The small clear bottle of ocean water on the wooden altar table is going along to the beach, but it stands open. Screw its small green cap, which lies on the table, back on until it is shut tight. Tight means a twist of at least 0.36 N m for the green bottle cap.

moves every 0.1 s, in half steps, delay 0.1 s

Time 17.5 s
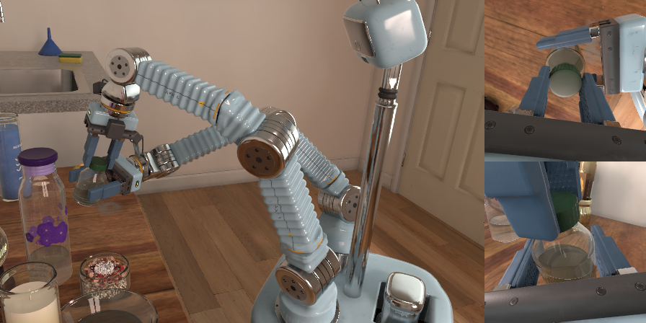C523 R419612470437498422426472561063e528594546 L428602475466594503586529543039e519576452

L503496500463602502500
L502498501463602502500
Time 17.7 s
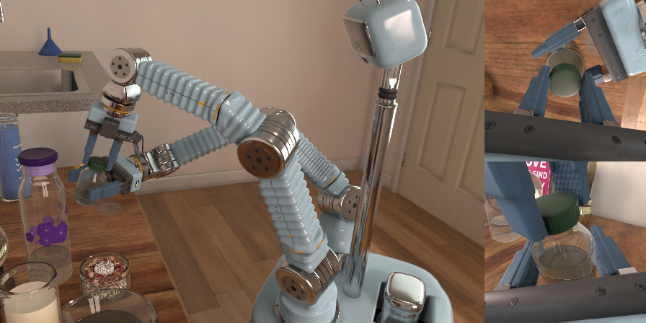C523 R419612470437498422426471561063e528594546 L428602475466594503594534509039e519576452

R503496502499500502500 L503498502462602503500
L502496501463602504500
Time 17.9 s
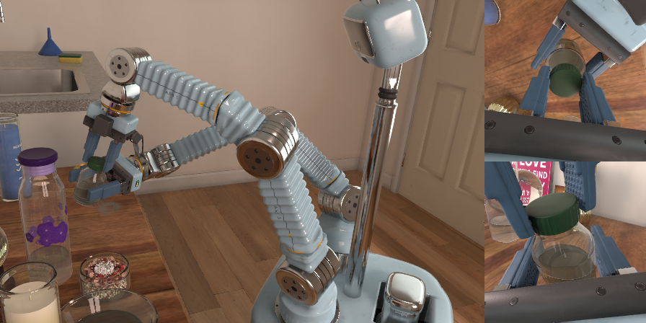C523 R419612470437499422426472561063e528594546 L428602475466594503587532461039e519576452

L503496500463604502500
R503496500 L502496501463602502500
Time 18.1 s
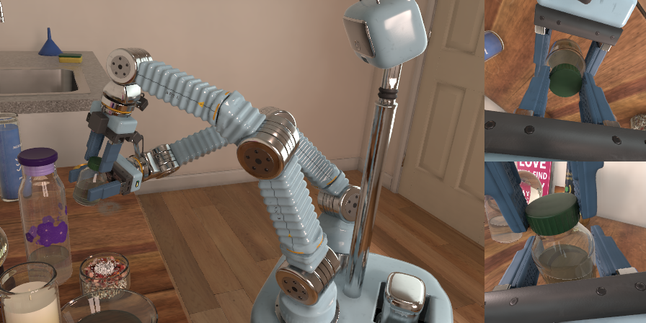C523 R419612470437498423426472561063e528594546 L428602475466594503572528436039e519576451

L502496501462602503500
L503496502463602504500
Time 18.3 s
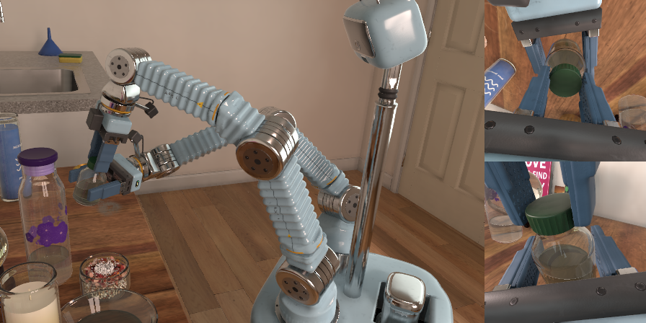C523 R419612470437498423426472561063e528594546 L428602475466594503543518412039e519577451

L503496502465604503500
L503496502463602502500
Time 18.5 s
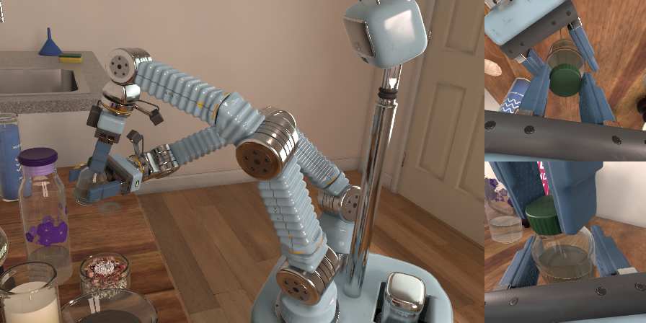C523 R419612470437498422426472561063e528594546 L428602475466594503508506401039e519577451

L503496502462602503500
L503496502462604503500
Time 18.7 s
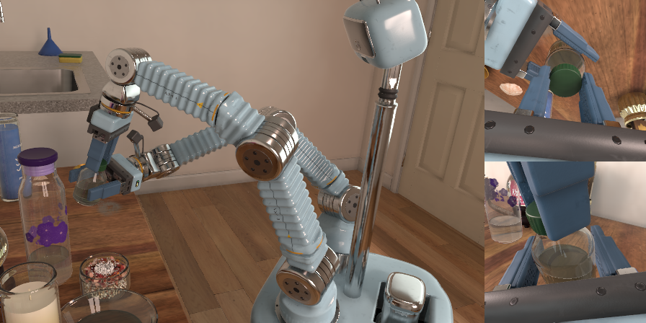C523 R419612470437498422426472561063e528594546 L428602475466594503473493404039e518577451

L503496502463604502500
L502496501463604502500
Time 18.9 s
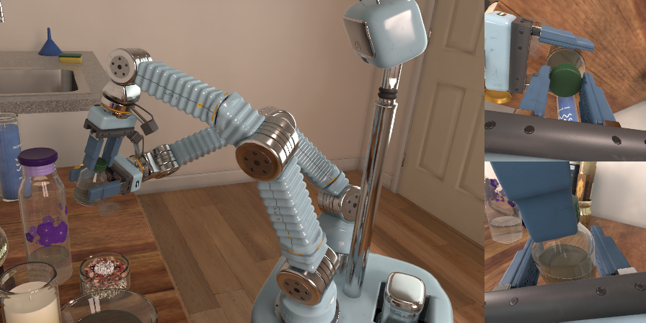C523 R419612470437497422426472561063e528594546 L428602475466594503433478429039e518577451

L503496502463604504500
L503494502463604504500
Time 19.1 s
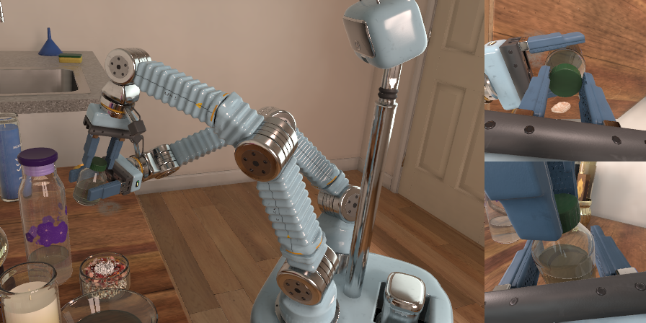C523 R419612470437497422426472561063e528594546 L428602475467594503417472452039e518577450

L503494502462602503500
L503496502462602503500
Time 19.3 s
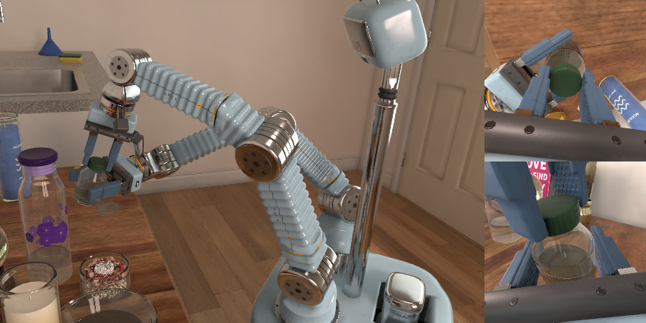C523 R419612470437497422426472561063e528594546 L428602475466594503406467489039e518577450

L503496502465602503500
L503494502465602503500
